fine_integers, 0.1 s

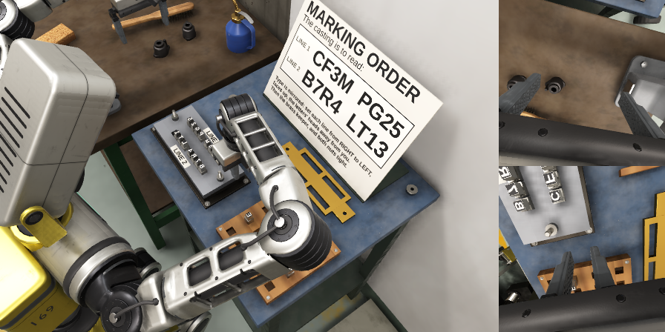R 412 -114 71, 0 1 -100, 97 -23 0, 25. L 518 323 164, 0 0 -100, -97 23 0, 110. Base. Camera 52 -487 912, 38 37 -85, 67 -74 -2
41221,-11410,7077,-24657,-19412,-98,2475,51819,32258,16388,19423,-24671,38,11000,0,0,0

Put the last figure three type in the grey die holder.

41508,-16687,6973,-24677,-19428,-30,2475,51819,32257,16388,19428,-24673,33,11000,-15,-6,-3
